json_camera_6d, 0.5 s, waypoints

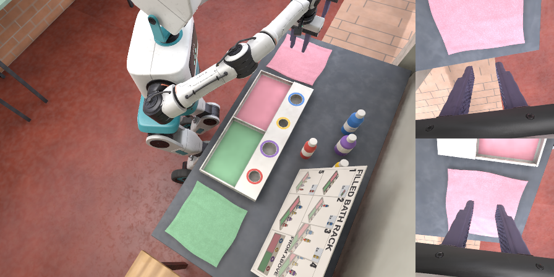R 366 -372 1097, 19 29 94, -84 -45 30, 38. L 465 -522 1155, 19 29 94, -83 -46 31, 38. Base. Camera 1063, -11 -41 -91
{"right": {"position": [0.366, -0.372, 1.097], "rotation": [-0.513, 0.844, -0.159, -0.838, -0.452, 0.305], "gripper": 0.038}, "left": {"position": [0.465, -0.522, 1.155], "rotation": [-0.518, 0.841, -0.155, -0.834, -0.458, 0.307], "gripper": 0.038}, "base": [0.000, 0.000, 0.000]}

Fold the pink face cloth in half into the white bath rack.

{"right": {"position": [0.381, -0.310, 1.249], "rotation": [-0.518, 0.841, -0.156, -0.835, -0.457, 0.308], "gripper": 0.038}, "left": {"position": [0.484, -0.455, 1.297], "rotation": [-0.516, 0.842, -0.155, -0.835, -0.456, 0.308], "gripper": 0.038}, "base": [0.000, 0.000, 0.000]}
